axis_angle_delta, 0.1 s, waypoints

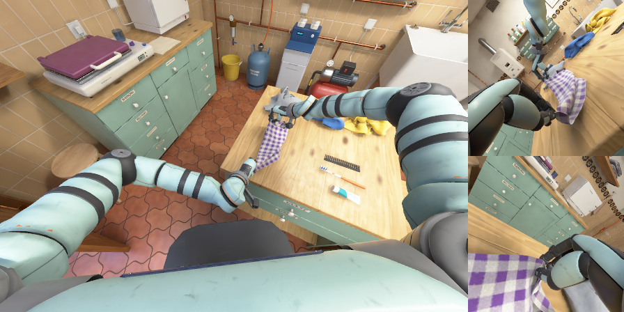R 618 -253 876, 14 10 -99, 84 52 17, 0, tips 15 39 102, 20 47 105, 4 43 103. L 372 -108 883, 40 -24 -89, -76 45 -46, 0, tips 14 -42 102, 16 -45 105, 4 -37 101. Base. Head -6 54. Camera 97 -9 1424, 53 -6 -85, -10 -100 1

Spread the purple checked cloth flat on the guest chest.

right position: 0.9 1.6 -1.1; rotation: -0.23 -0.17 0.96 1.8; thumb: 0.1 1.5 -0.8; index: -0.4 -1.5 -0.7; middle: 0.0 -0.2 -0.2
left position: 1.1 1.7 -0.8; rotation: -0.55 -0.83 0.03 2.3; thumb: 0.2 -1.5 -0.8; index: 0.0 1.7 -0.8; middle: 0.0 0.1 -0.2
base: 0.0 0.0 0.0
head: 0.1 -0.3
